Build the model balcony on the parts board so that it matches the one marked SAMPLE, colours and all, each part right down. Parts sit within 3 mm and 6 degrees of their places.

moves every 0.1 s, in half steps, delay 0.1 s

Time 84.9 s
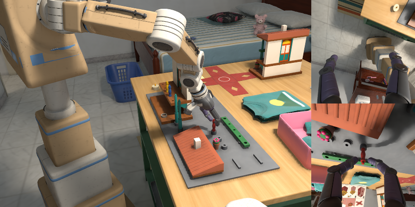C527 R545643493537591519454500589023t500480646i500520646e502540442 L419579630500600500556500417126t500575646i500426647e368500643

Rt500506500i500496501
hold
Rt500506499i500496500
Rt500506500i500494500
Rt500505500i500494500
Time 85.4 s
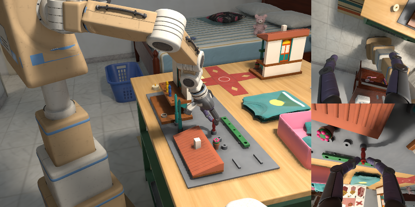C527 R545643493537591519454500589012t500487646i500515647e502540442 L419579630500600500556500417126t500575646i500426647e368500643

Rt500505500i500494500
Rt500505497i500491496
Rt500511494i500482491
Rt500516492i500476487
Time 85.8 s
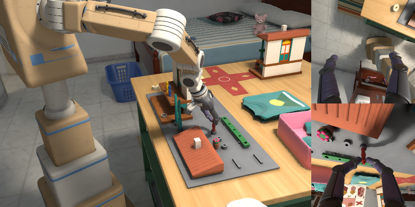C527 R545643493537591519454500589008t500489646i500513647e502540442 L419579630500600500556500417126t500575646i500426647e368500643

Rt500516492
Rt500516492
R497492499i500477489
R497484499
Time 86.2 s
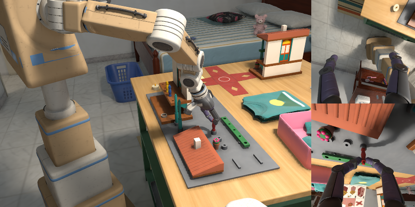C527 R545643493537591519454500589007t500489646i500512646e502540442 L419579630500600500556500417126t500575646i500426647e368500643

R497472499
R498460501
R499446503500502500500e502468493
R497434503500504500500
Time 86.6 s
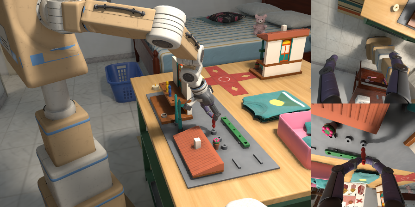C527 R545636493537591519454500589007t500489646i500512646e502536439 L419579630500600500556500417126t500575646i500426647e368500643

R488426508500506500500
R477426512500506500500
R469430520498508501500
R461436527498508501500
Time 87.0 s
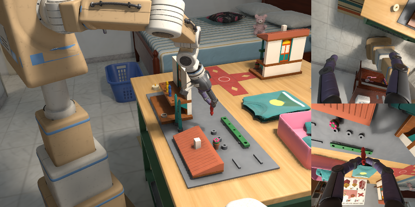C527 R540620496538591517459500591007t500489646i500512646e502529437 L419579630500600500556500417126t500575646i500426647e368500643

R454442531498508501500e509468531
R447444536500510500500
R446450538500512500500
R443456543498516501500
